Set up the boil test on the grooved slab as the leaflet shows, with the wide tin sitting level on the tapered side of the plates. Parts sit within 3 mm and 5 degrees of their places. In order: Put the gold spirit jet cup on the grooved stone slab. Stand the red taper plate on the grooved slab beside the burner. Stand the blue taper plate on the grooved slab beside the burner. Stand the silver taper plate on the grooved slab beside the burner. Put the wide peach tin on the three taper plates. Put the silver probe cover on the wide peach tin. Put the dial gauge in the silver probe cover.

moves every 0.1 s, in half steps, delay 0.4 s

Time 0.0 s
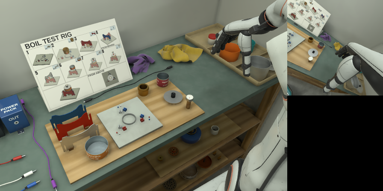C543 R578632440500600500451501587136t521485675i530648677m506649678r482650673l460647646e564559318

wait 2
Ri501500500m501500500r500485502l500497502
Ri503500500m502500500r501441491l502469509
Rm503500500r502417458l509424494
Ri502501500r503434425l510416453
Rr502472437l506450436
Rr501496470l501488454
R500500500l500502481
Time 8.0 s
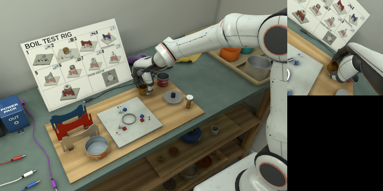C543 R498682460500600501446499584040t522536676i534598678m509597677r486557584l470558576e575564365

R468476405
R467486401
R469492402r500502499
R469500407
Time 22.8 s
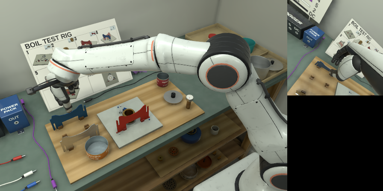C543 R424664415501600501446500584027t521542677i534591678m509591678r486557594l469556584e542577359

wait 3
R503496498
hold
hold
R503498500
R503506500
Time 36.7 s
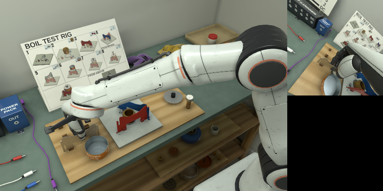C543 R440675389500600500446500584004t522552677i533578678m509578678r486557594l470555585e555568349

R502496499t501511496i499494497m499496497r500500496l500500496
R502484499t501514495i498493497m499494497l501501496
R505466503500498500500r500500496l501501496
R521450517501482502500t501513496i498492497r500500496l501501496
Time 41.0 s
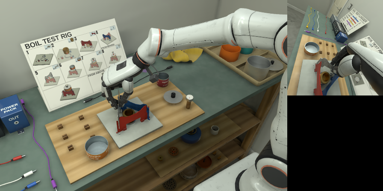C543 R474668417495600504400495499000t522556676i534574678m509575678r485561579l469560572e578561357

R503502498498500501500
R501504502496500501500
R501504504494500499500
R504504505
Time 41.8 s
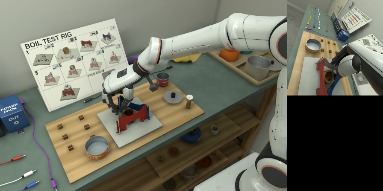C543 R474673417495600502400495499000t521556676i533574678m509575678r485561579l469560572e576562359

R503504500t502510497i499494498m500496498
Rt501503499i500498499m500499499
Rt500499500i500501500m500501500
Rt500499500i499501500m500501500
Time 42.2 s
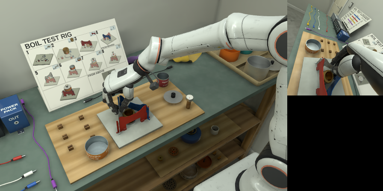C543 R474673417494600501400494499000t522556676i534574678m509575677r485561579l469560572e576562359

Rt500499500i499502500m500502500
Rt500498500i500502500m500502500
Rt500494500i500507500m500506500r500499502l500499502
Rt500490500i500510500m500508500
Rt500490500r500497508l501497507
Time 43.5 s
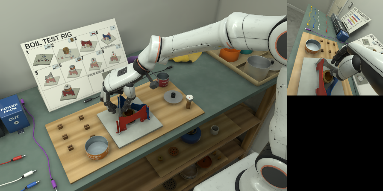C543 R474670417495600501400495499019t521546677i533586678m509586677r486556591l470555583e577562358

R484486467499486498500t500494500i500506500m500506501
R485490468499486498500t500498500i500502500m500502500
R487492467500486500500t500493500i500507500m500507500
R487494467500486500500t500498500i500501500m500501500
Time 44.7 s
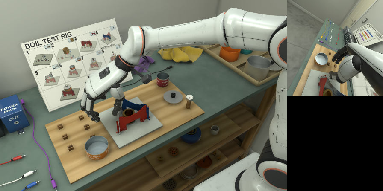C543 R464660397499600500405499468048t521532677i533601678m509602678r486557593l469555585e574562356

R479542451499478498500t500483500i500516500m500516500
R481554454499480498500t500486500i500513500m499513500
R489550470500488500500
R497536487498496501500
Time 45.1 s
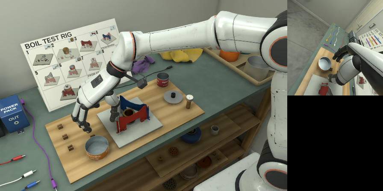C543 R460664388500600500411500455079t521517677i533617678m509617678r486557593l469555585e569563357

R502518499
R503504500498500501500
hold
hold
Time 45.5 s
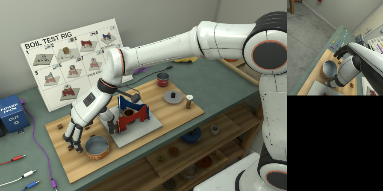C543 R456675381501600500416501446106t521503677i533630678m509630678r486557593l469555585e563566359

hold
R503516500501500502500
R506534501502500503500t501503500i500499500m500498500
R506536501t501508500i500493500m500492500
R503524500501500502500t500512500i500490500m500488500
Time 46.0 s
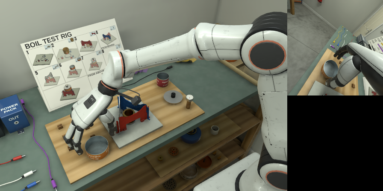C543 R456675381501600500416500446106t521502677i533630678m509630678r486557593l469555585e562566359

R503514500t500512500i500490500m500488500
Rt500504500i500491500m500495500
Rt500503500i500496500m500496500
Rt500498500i500501500m501499500
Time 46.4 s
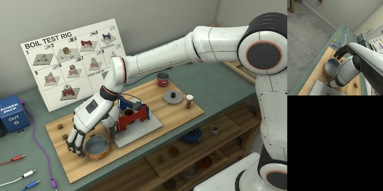C543 R457681381500600500416500446095t522508677i533625678m508624678r486557593l469555585e561567360

R502498499t500503500i500500499m500498499l501500499
Rt500508500i500497500m500496499r500501496l501501497
Rt500511500i500495500m500495499r500500496l501501496
Rt500509499r500500496l501501496
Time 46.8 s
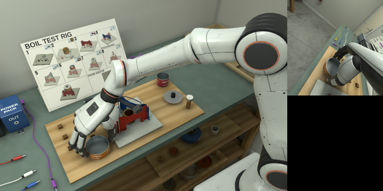C543 R457683381499600501416500446080t521515677i533617678m509616678r486557593l469555584e560567361

Rt500510499i500494499m500493499r500500496l501501496
Rm500492499r500501496
R503488500r500501496l500501497
R503470500i499496500m500494499r500501496l500501497
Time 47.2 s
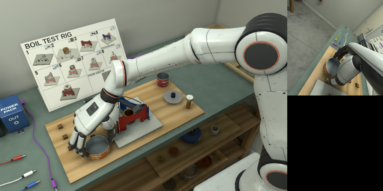C543 R457683381499600501416500446076t521517677i534616678m509615678r486557589l470556580e560567361

R507444505m500495499r499501496l500501497
R514420514t501509499r499501496l500501497
R524410530t501509500i500497500r499501497l500501497
R536416545500500500500r500502498
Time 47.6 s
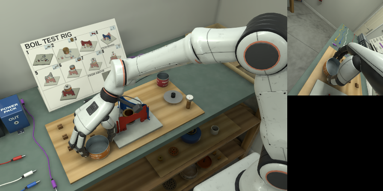C543 R457680381499600501416500446076t521517677i534615678m509614678r486558584l470558576e561567360

R547432560t500508500
R557446572r500502499
R562464578
R564480584t500509499i499496500
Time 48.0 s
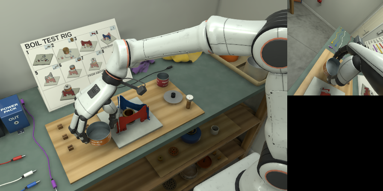C543 R461663387498600501416499446076t522517677i534615678m509614678r486559580l469559572e569563358

R563496583
R561514577
R549528558
R530534535
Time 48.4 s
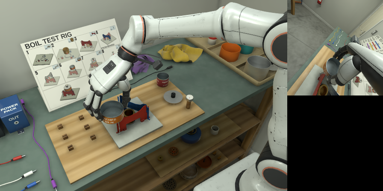C543 R474654404498600501416499446076t522516677i534615678m509614678r486561579l469559572e574563360

R513526513
R505512503t500508500i500497500m500496500
hold
hold
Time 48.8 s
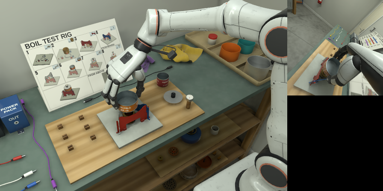C543 R484659417498600500416499446076t522516676i533615678m509614678r486561579l469559572e574564365

hold
hold
R500502497
R498508494503500500500
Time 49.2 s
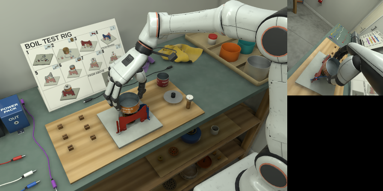C543 R484661417499600501416500446077t522517677i534615678m509614678r486561579l469559572e573564366

R499510496
R500506497t500506500i500497500m500496499
R502504499t500502500i500499500m500499500
R502502499t500499500i500501500m500501500
Rt500499500i500502500m500502500
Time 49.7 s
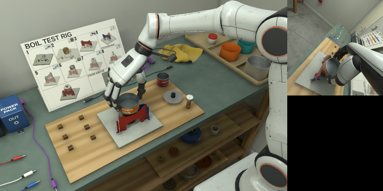C543 R483663417500600502416501446077t522517677i534615678m509614678r486561579l469559572e573564366

Rt500498500i500502500m500502500
Rt500498500i500503500m500503500
Rt500495500i500506500m500507500r500499502l500499502
Rt500493500i500508500m500509500
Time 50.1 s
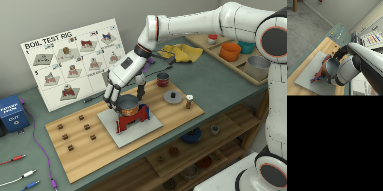C543 R483664417499600502416501446079t522515677i534616678m509615678r486561579l469559572e573564366

Rr500497508l501497507
Rr500498506l501498505
R504496499l502497505
R504478499r500500503l501498504
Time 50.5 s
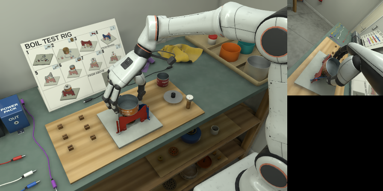C543 R483664417499600502416501446091t522510677i534623678m509623678r486560581l469558574e573564366

R507460502t500502500i500498500m500498500r500499507l500500506
R528452519t500503500i500499500r500500505l500501504
R555458538t500502500r500500503
R573476550t500504500i500496500m500495500
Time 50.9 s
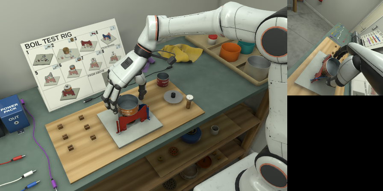C543 R483662417499600502416501446097t522507677i534625678m509626678r486558588l470555580e573564365

R578496553t500507500i500493500m500492500
R580512556498500497500t499511500i500489500m500488500
R580522556t499511500i500488500m500487500
R579528555t500510500i500488500m500487500
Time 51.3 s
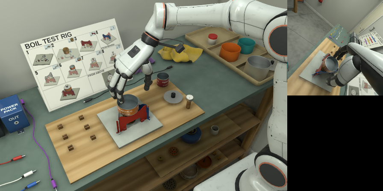C543 R493654424499600502416500446092t522510677i534623678m509623678r486557593l470555584e578563365

R580534556t500509500i500488500m500487500
R580542556t500509500i500494500m500494500
R579548555t500509500i500494500m500496500
R573556550t500501499m500497499
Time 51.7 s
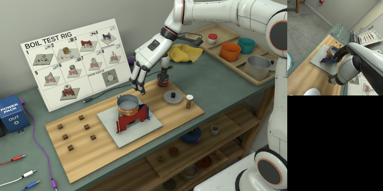C543 R512659438499600501416500446060t521524677i534607678m509605678r486557593l470555584e580564370

R564560541499500496500t500504499i499494499m500495499r500500497l500500498
R541554526t500499500i500499500m500499500r500500501l501500500
R520540512t500504500i500498500m500499500r500500501
R510520503t500500501i500501500m500502500l500500501
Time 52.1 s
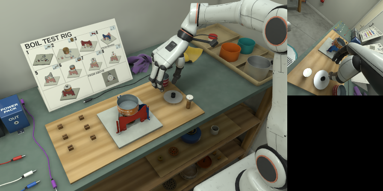C543 R527668448499600501416499446045t521533677i534599678m509598678r486557593l470555584e582567379

R504506499t500502500i500501500
hold
Rt500501500
hold
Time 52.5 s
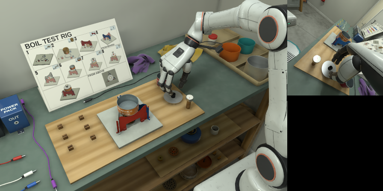C543 R533677452501600500416500446041t521534677i534597678m509597678r486557593l470555584e582570385

hold
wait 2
R500498497
hold
hold
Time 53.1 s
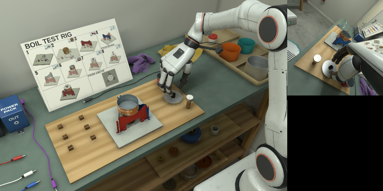C543 R532677452501600500416501446041t521535677i534598678m509598678r486557593l469555584e582570385

hold
R499514498
R499530498t500503500i500497500m500498500
R499530498t500509500i500492500m500492500
R502520499t500512500i500488500m500488500
R502512499t500512500i500488500m500488500
Rt500503499i500498499m500499499
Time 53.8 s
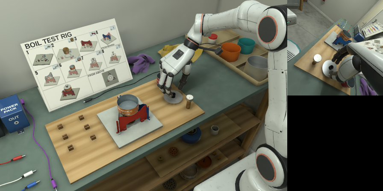C543 R532681452501600500416501446040t521536677i534597678m509597678r486557593l469555584e582571386

Rt500506498i499496499m500497499r500500497l501501498
Rt500499500i500499500m500501500r500500501l501500500
Rt500502500i500497500m500498500r499500500
Rt500505499i500497499m500497499r500501497l500500497
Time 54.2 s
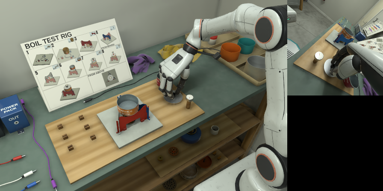C543 R532684452501600500416501446015t522548677i534585678m509585678r486557593l469555584e581572387

Rt500503499i500499499m500498499r500500496l501500496
Ri500499500m500499500r500500496l501501496
R502496499t500503499i499498500m500498500r500500496l501501497
R500480497t501504499r500501496l500501497
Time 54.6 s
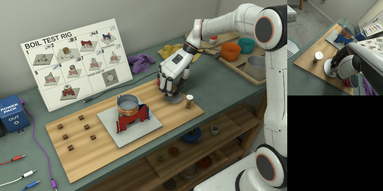C543 R532684452501600500416501446012t521550676i534583678m509584677r486558591l470556582e581572387

R499458496500498500500t501505499i499497499m500497499r500501496l500501497
R488432489i500497499r500501496l500501497
R474418480t500506499r499501496l500501497
R457418468t500507498i500497499m500497499r499501497l500501497
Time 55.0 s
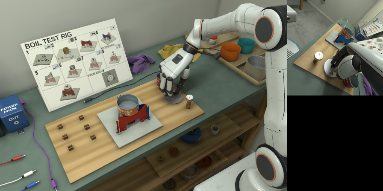C543 R532683452501600500416501446012t521550676i533583678m509584678r486558586l470557578e581571386

R441426458t501508498i499496499m500496499r499502498
R432440449r500502498l500501498
R425448444498500501500t501508498i499495499m499495498
R423460441r500501499
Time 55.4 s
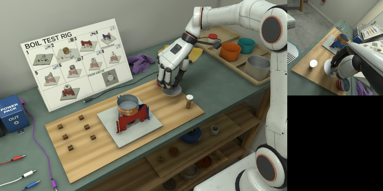C543 R526666448501600501416501446011t521551676i534583678m509584677r486559581l469558574e582567379

R419466439
R420476441
R419482439
R420490441
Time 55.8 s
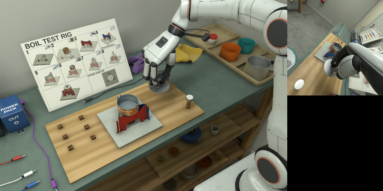C543 R508654435502600501416502446010t521551676i534582678m508583677r486561580l469559572e579564370

R426498446
R449510461
R473516478
R491512492
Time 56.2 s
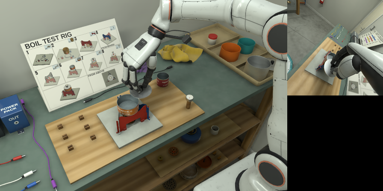C543 R490651422502600501416502445010t521551676i534582678m508583677r486561580l469559572e576564366

hold
Rt501507498
hold
hold
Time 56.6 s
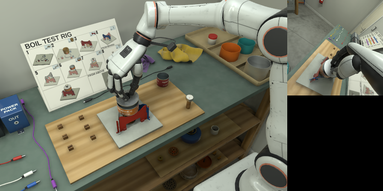C543 R483654417501600500416501445010t521551676i534582678m508583677r486561580l469559572e574564365

hold
hold
R503498500
hold
hold
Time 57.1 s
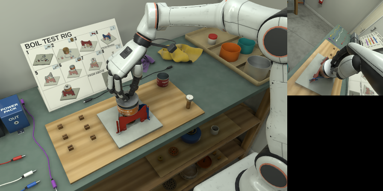C543 R484654418501600500416501446010t521551676i534582678m508583677r486561580l469559572e574564365

R506504498498502501500
R506510495
R505512496498500501500
R503510498t500505499i499497499m500498499
R504508499t500502500i500499500m500499500
Rt500499500i500501500m500501500
hold
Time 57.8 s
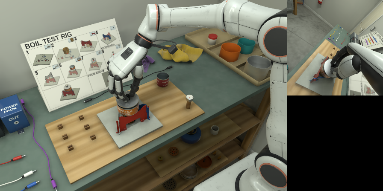C543 R484655417500600499416500446010t521551676i534582678m508583677r486561580l469559572e574564365

Rt500498500i500502500m500502500
Rt500498500i500503500m500503500
Rt500494500i500507500m500506500r500499502l500499502
Rt500492500i500508500m500508500r500496505
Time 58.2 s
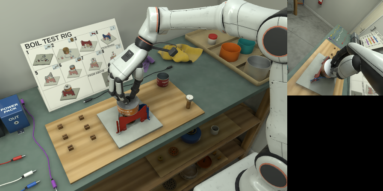C543 R484657417500600499416499446013t521549676i534583678m508584677r486561580l469559572e574564365

Ri500506500r500497509l501497507
Rr500500506l501499504
R503494500r500500504l501498507
R503478500m501500500r500500503l501499506
R512464503r500500503l501498504
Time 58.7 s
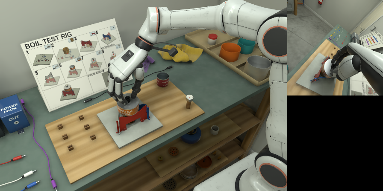C543 R484657417500600499416499446028t521542676i534591678m508592677r486558583l468558574e574564365

R543462512r500500503l501500502
R573472521t500496500i500504500m500503500r500500503
R592490526500500500500t500495500m500504500
R599506528t501497500
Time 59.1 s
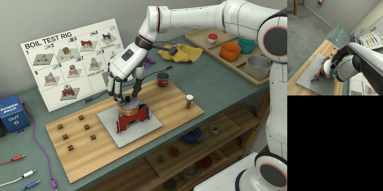C543 R484654417500600499416499446031t521540676i534593678m509593677r486557590l470555583e575564365

R598516530500500497500t501495500i500504500m500505500
R598524530t500497500m500503500
R596528528500500497500t500493500i500507500m500507500
R596530528
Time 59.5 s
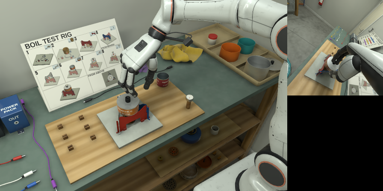C543 R500650422499600500416499446039t521536676i534596678m509596677r486557593l470555584e582561361

R596534528
R594538528
R588540527
R580538523502500496500
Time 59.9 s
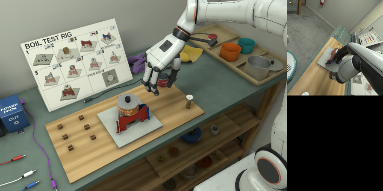C543 R521655429498600500416499446050t521531676i534603678m509603678r486557594l470556584e586561361

R555534515
R535526508
R515514503
hold
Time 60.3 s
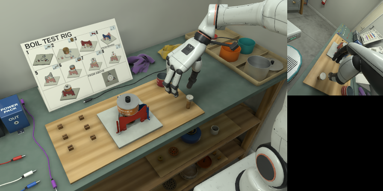C543 R543664436499600500416499446055t521529676i534605678m509605678r486557594l470556584e589562365

hold
hold
hold
R500518500
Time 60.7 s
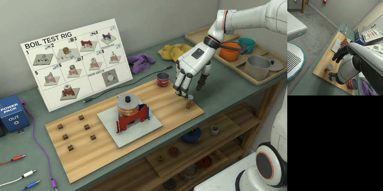C543 R547668437500600501416500446055t521528676i534605678m509605678r486557594l470556584e589562367

R499536498500500497500t500504500i500497500m500498500
R499536498t500509500i500491500m500492500
R500524497t500512500i500487500m500489500
R502514499t500511500i500488500m500489500
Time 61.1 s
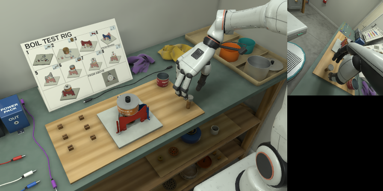C543 R547668437500600501416501446055t521528676i534605678m509605678r486557594l470556584e589562367

Rt500508500i500494499m500495500
R502500499t500502500i500496499m500495500
Rt500498500i500499500m499500500
Rt500502499i499497500m500499500r500500499l500500499
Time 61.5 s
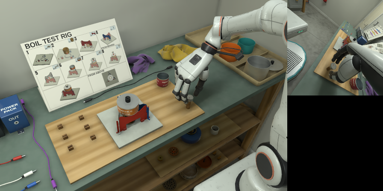C543 R547676437502600500416502446034t521539676i534593678m509595678r486557594l470556584e588563370

Rt501506498i499495499m500498499r500500496l500500496
Rt500504499i499496499m500499499l501500496
Rm500499499r500500496l501501496
R500496500t500504499i499496499m500498499r500500496l501501496
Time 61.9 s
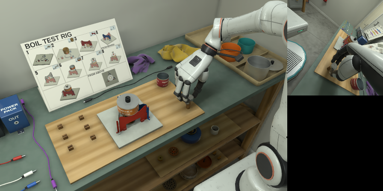C543 R547676437501600501416502446027t521542676i534590678m509591678r486557593l470556584e588563370

R500480500t501505499i499495499r500500496
R502460499t501506499r500501496l500501497
R502440499t501507498i499494498m500497499r499501496l500501497
R496432498t501508498r499501496l500501497
